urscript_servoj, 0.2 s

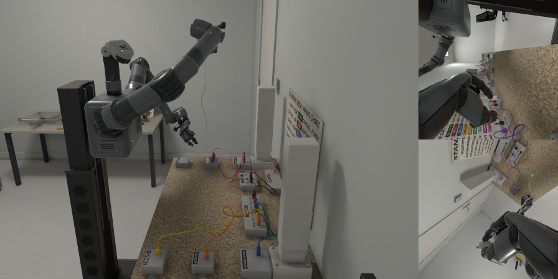R joints 113 47 -63 79 -45 48 -25, 473 197 727, 10 96 26, 13 25 -96, 3, tips 15 32 123, 24 58 125, 6 45 63, -14 43 56. L joints 29 124 -89 127 18 53 -25, 361 321 177, 68 -36 -64, 31 93 -20, 14, tips 17 -25 124, 25 -68 125, 6 -43 75, -13 -40 67. Torso joints 651. Base. Camera 497 -1399 808, -3 94 -34, 100 3 0
servoj([1.9664, 0.8174, -1.1046, 1.3804, -0.7890, 0.8433, -0.4329]) # right
rq_move(247) # right
set_thumb([0.015, 0.032, 0.123]) # right
set_index([0.024, 0.058, 0.125]) # right
set_middle([0.006, 0.045, 0.063]) # right
set_ring([-0.014, 0.043, 0.056]) # right
servoj([0.5083, 2.1585, -1.5520, 2.2212, 0.3163, 0.9304, -0.4292]) # left
rq_move(217) # left
set_thumb([0.017, -0.025, 0.124]) # left
set_index([0.025, -0.068, 0.125]) # left
set_middle([0.006, -0.043, 0.075]) # left
set_ring([-0.013, -0.040, 0.067]) # left
set_torso([0.651])
set_base([0.000, 0.000, 0.0000])

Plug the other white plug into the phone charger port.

servoj([1.9662, 0.8162, -1.1049, 1.3788, -0.7884, 0.8435, -0.4335]) # right
rq_move(255) # right
set_thumb([0.018, 0.041, 0.121]) # right
set_index([0.023, 0.048, 0.122]) # right
set_ring([-0.013, 0.042, 0.056]) # right
servoj([0.5064, 2.1250, -1.5267, 2.1919, 0.2740, 0.9411, -0.3989]) # left
rq_move(214) # left
set_thumb([0.017, -0.024, 0.124]) # left
set_index([0.026, -0.069, 0.125]) # left
set_middle([0.006, -0.044, 0.074]) # left
set_ring([-0.013, -0.040, 0.066]) # left
set_base([0.000, 0.000, 0.0002])
